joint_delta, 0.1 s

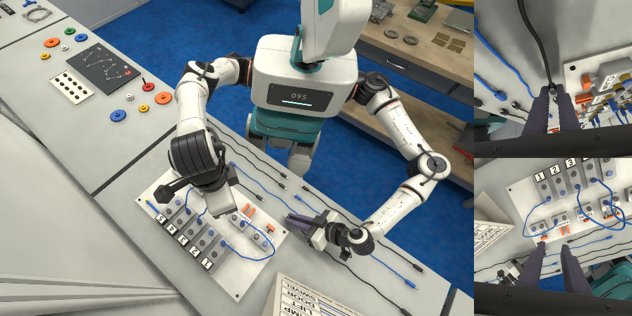R joints 125 9 -112 32 -48 112 85, 551 -148 1206, -8 16 -98, -86 -51 -1, 28. L joints 83 35 -98 76 -45 70 -97, 466 57 892, -31 -65 -69, 85 -52 11, 14. Torso joints 349. Base. Camera 737 -93 1767, -48 -9 -87, -19 98 0

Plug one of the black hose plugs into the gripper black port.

R500500500501500500500500 L527520497591445434519486 B500500500
